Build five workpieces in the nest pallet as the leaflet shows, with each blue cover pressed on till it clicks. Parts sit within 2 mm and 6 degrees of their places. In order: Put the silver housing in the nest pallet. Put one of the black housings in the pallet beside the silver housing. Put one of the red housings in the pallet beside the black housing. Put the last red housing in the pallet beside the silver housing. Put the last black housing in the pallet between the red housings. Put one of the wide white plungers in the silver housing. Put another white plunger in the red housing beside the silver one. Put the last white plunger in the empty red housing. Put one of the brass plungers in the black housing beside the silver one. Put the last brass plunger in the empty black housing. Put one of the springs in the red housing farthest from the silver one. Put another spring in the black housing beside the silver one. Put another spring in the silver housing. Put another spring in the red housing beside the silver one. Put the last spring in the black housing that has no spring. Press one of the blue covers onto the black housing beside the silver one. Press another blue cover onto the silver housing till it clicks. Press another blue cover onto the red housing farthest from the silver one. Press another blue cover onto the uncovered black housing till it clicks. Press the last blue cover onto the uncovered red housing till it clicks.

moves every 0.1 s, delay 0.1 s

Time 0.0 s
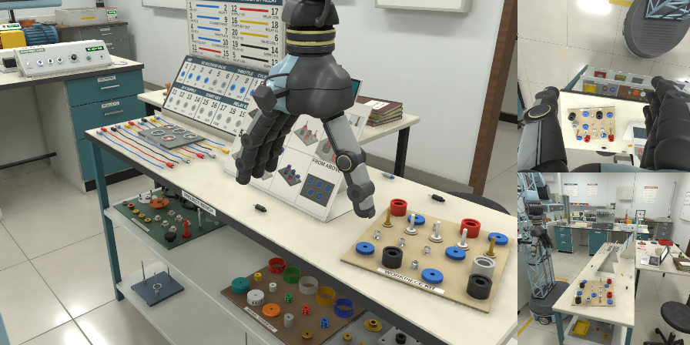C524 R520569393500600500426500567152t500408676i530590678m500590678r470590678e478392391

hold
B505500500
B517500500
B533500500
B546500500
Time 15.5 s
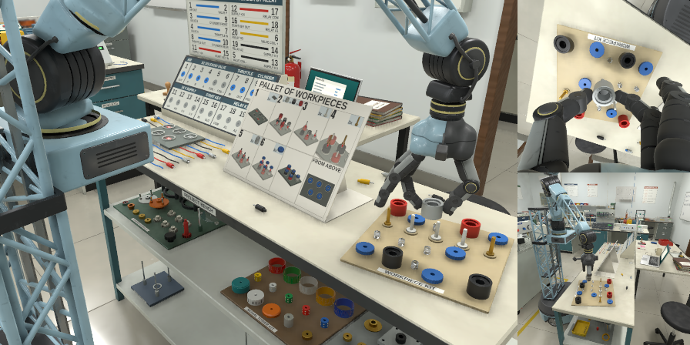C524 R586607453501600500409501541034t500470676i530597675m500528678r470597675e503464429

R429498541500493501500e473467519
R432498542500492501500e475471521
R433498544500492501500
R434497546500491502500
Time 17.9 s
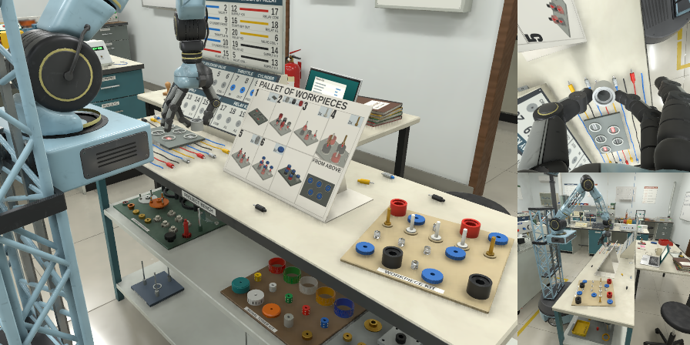C524 R455607587500600498407500464033t500471676i530595676m500528678r470595676e468447517

R483505568501492500500
R484505565501492500500
R486504560502493500500
R487506553502494500500
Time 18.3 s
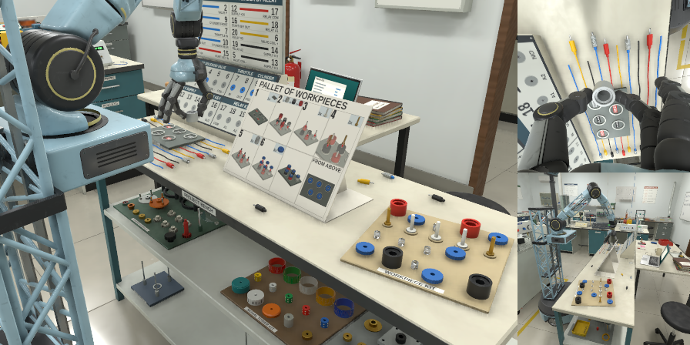C524 R446609619500600498412499452033t500471676i530595676m500528678r470595676e469461534

R489510544501494500500
R491516533501496499500
R493520522502497499500
R495521510
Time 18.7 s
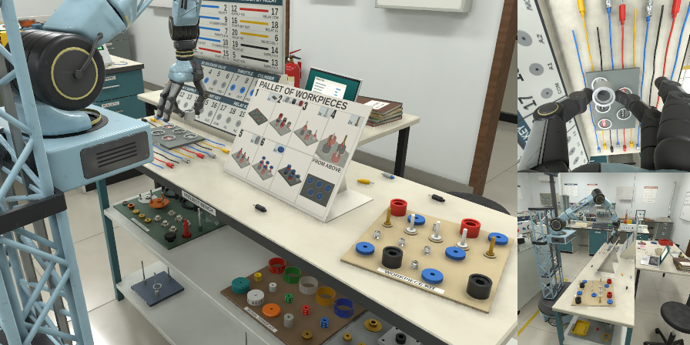C524 R442614636500600498416499446033t500471676i530595676m500528678r470595676e467473547

R499519503
R501513500
R501507499
R500502499500500500500
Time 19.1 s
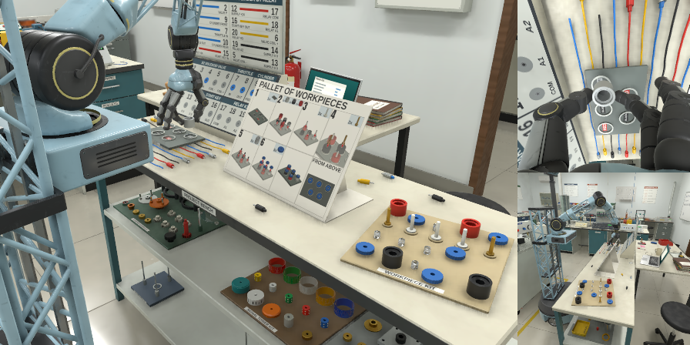C524 R441621638500600500416500445033t500471676i530595676m500528678r470595676e466479552

hold
hold
hold
R501501501
R500503503
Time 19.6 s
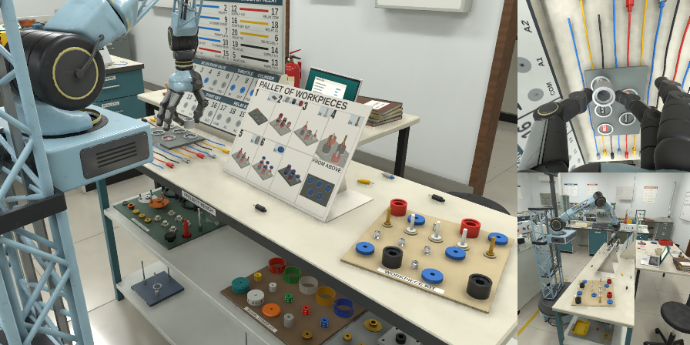C524 R441621638500600499416500445033t500471676i530595676m500528678r470595676e466479552

R500508504
R499511505
R500513504501500500500
R500514503
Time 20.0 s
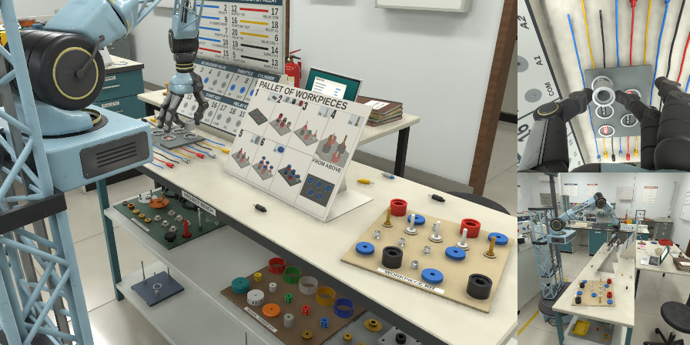C524 R441624639500600499416500445033t500471676i530595676m500528678r470595676e466482554

R501511501
R500507501
hold
hold
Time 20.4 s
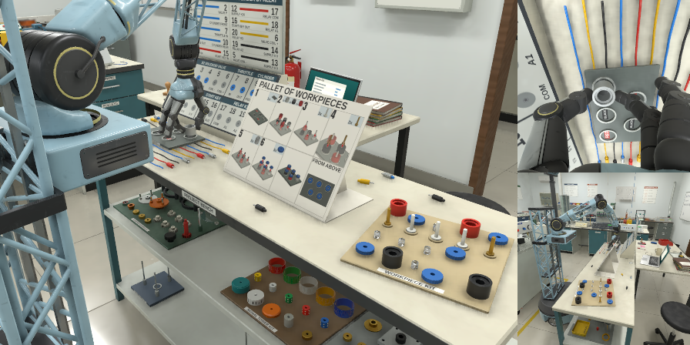C524 R441629641500600500416500445033t500471676i530595676m500528678r470595676e466485556

hold
R501500500
R500501500
R500502499
R500503499
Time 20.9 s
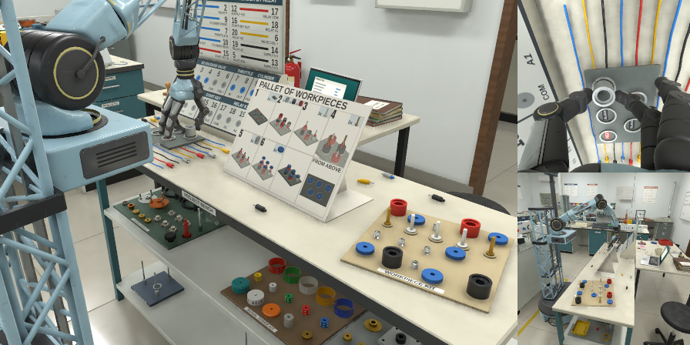C524 R441629641500600500416500445033t500471676i530595676m500528678r470595676e466485556

R500504499
R500504500
R500504500
R501504500
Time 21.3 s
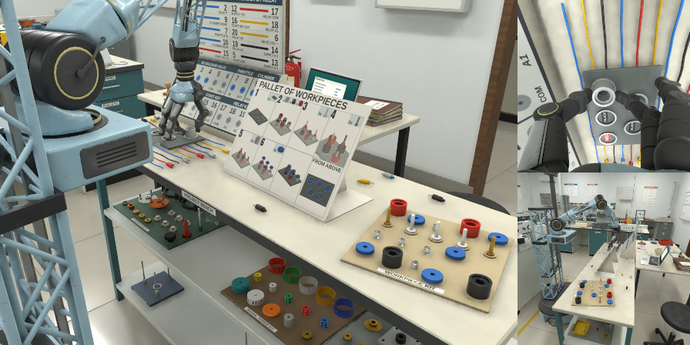C524 R441631641500600500416500445033t500471676i530595676m500527678r470595676e465486556

R500499500
R501499499
hold
hold
